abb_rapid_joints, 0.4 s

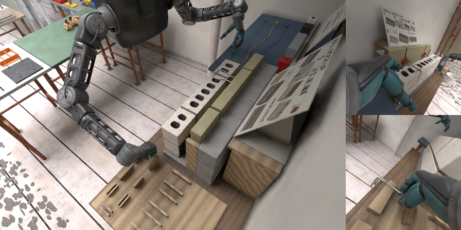R joints 20 50 -35 75 93 -79 -102, 439 -356 768, 1 0 -100, -22 98 0, 6, tips 15 36 124, 23 57 125, 6 55 125, -10 40 66. L joints -29 34 45 122 103 -86 -5, 323 370 1040, -13 -70 -70, -96 27 -9, 96, tips 15 12 123, 21 -106 124, 4 -106 125, -13 -107 122. Torso joints 400. Base. Camera 905 -542 1672, -50 39 -78, 67 74 -6
T_ROB_R: MoveAbsJ [20.5,49.9,-34.5,75.4,92.6,-79.3,-102.2], vmax, fine, tool0;
T_ROB_R: g_MoveTo 5.6;
T_ROB_R: Set_thumb [15.4,35.6,124.1];
T_ROB_R: Set_index [23.5,57.2,125.3];
T_ROB_R: Set_middle [6.1,55.2,125.3];
T_ROB_R: Set_ring [-9.8,40.1,65.8];
T_ROB_L: MoveAbsJ [-29.1,34.3,45.4,121.8,102.8,-85.6,-5.1], vmax, fine, tool0;
T_ROB_L: g_MoveTo 96.0;
T_ROB_L: Set_thumb [15.1,12.0,123.1];
T_ROB_L: Set_index [21.1,-105.7,124.2];
T_ROB_L: Set_middle [4.0,-106.2,125.3];
T_ROB_L: Set_ring [-12.5,-106.9,121.5];
Set_torso [400.2];
Set_base [0.0,0.0,0.0];

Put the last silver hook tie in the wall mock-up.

T_ROB_R: g_MoveTo 0.0;
T_ROB_R: Set_thumb [15.4,37.1,124.1];
T_ROB_R: Set_index [23.5,50.9,125.3];
T_ROB_R: Set_middle [6.1,50.7,125.3];
T_ROB_R: Set_ring [-9.8,40.2,66.2];
T_ROB_L: Set_thumb [15.0,12.0,123.1];
T_ROB_L: Set_index [21.1,-105.6,124.2];
Set_base [0.0,-0.1,0.0];
